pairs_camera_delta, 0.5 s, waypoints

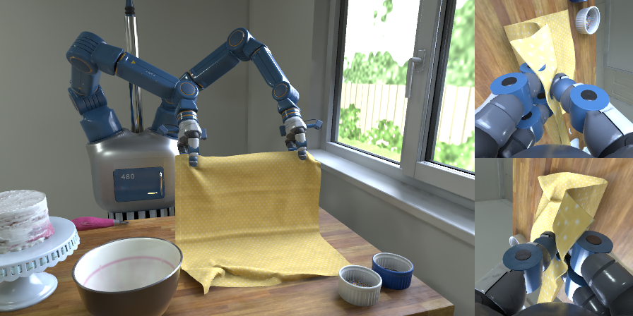R -125 7 933, 16 90 -41, -35 44 83, 0, tips 0 -4 116, 17 10 120, -18 9 120. L 192 -12 1015, 16 90 -40, 5 -41 -91, 0, tips 0 6 116, 16 -9 120, -17 -8 120. Camera 469, 1 -97 -23

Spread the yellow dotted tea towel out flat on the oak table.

R: position x=+19 y=-59 z=-90 rotation rx=-9.7 ry=-2.4 rz=-0.7 thumb thumb_x=+0 thumb_y=+4 thumb_z=-3 index index_x=-2 index_y=-4 index_z=-2 middle middle_x=+3 middle_y=-4 middle_z=-1 | L: position x=+21 y=-58 z=-88 rotation rx=-8.7 ry=+3.5 rz=-4.0 thumb thumb_x=+0 thumb_y=-6 thumb_z=-3 index index_x=-1 index_y=+4 index_z=-2 middle middle_x=+2 middle_y=+3 middle_z=-2
